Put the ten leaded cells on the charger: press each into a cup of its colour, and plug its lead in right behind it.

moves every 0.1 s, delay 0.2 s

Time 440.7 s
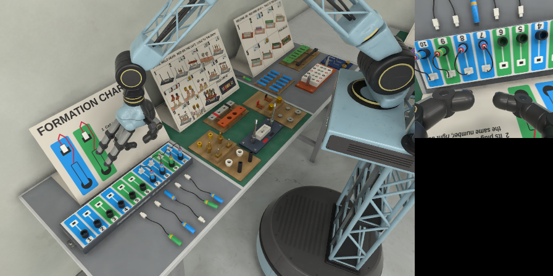C545 R447685433495600497417494444023t500476658i530625657m500522660r470625657e539543454

R516496513500519500500
R518498517500519500500
R521498518500519500500
R522498520500519500500
R523498522500519500500
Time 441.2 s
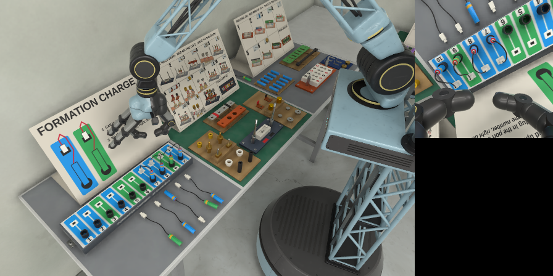C545 R457683440494600498403494477023t500476658i530625657m500522660r470625657e546535452

R525498523500518500500
R526498524500518500500
R526500525500519500500
R526501527501519500500
R527500528501519500500
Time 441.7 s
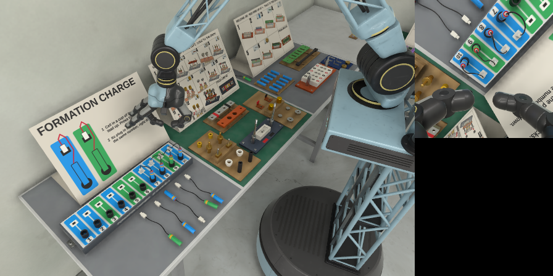C545 R470682453493600500401493512023t500476658i530625657m500522660r470625657e554528453

R528499529500519500500
R529498531500519500500
R530498532501519500500
R530498530501519500500
R530499530501519500500
